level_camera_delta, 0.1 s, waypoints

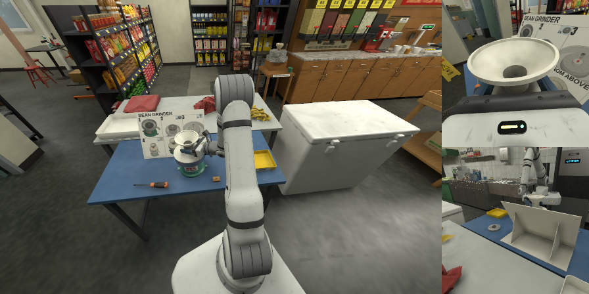R -184 567 617, -89 24 38, 39 0 92, 83. Camera 1558, 0 68 73, 100 0 0

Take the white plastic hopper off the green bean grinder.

R499501501
